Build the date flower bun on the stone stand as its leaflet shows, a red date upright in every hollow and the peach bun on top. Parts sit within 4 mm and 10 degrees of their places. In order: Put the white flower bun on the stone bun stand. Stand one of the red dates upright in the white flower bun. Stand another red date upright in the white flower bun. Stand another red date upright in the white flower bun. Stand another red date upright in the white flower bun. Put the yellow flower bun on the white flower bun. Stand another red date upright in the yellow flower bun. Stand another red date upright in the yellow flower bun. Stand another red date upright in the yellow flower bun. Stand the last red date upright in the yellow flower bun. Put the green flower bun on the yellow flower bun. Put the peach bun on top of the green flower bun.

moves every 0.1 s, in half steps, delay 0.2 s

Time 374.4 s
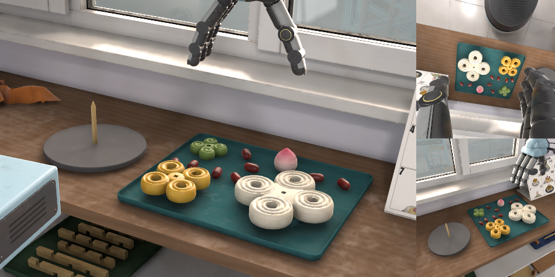C526 R520598538500600500406500535152t500408676i530590678m500590678r470590678e452470466

hold
Ri500503499r500503499
Ri500513494r500513494
Ri500520490r500520490
Ri500527483r500527483
Ri500521485r500521485
Ri500513489r500513489
Ri500507494r500507494
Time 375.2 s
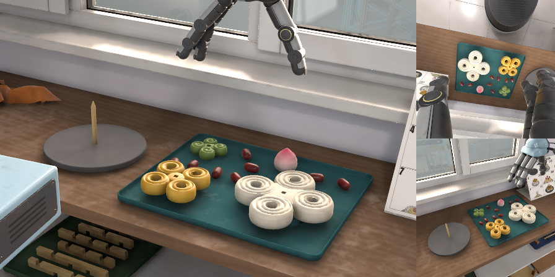C526 R520598538500600500406500535152t500407676i530615665m500590678r470615665e451470466

hold
hold
R502504501500502500500
R504510501500506500500
R509524503500510500500
R515538505500518500500
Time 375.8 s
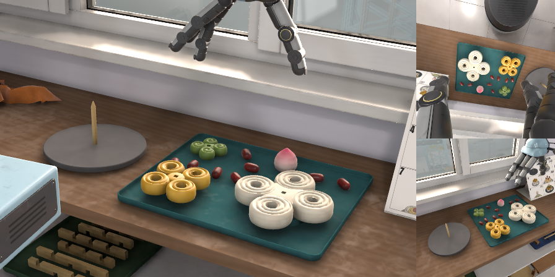C526 R520598538500600500407500536152t500407676i530625657m500590678r470625657e452470466

R521552507500524500500
R522560510500528500500
R525564508500530500500
R527562507501530498500
R525562506501530498500
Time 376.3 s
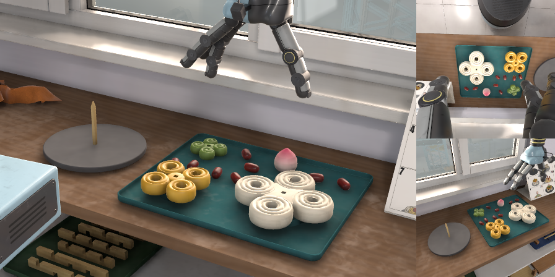C526 R524609540500600500415500552152t500407676i530625657m500590678r470625657e459474471

R523564506501530498500
R523564506500530500500
R525562508500528500500
R525562506501528498500
R525562506501530498500
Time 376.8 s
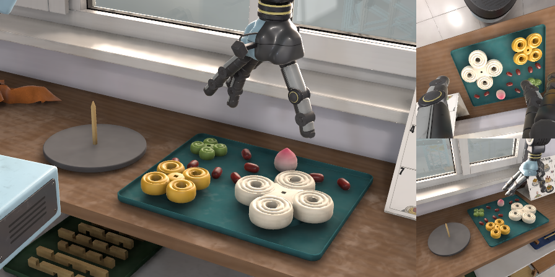C526 R531627542499600500434500575152t500407676i530625657m500590678r470625657e470482480

R523562508501530498500
R525564508501530498500
R523560508503528499500
R520554505501524498500
R515540505501518498500
